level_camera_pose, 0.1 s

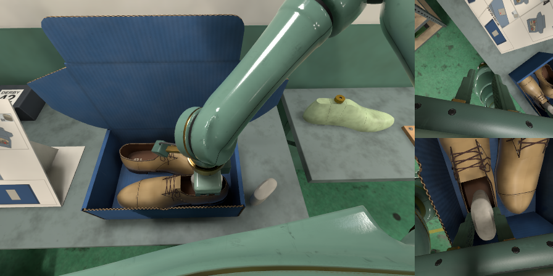R -3 433 162, -2 100 6, -5 -6 100, 31. L -483 189 16, -4 99 16, 76 -8 65, 30. Base. Head -12 57. Camera 546, 0 84 54, 100 0 0
R499608290498600506495494600031 L379547254496599516576492565030 B500500500 E500500

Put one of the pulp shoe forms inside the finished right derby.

R499612290498600506495494600027 E499500
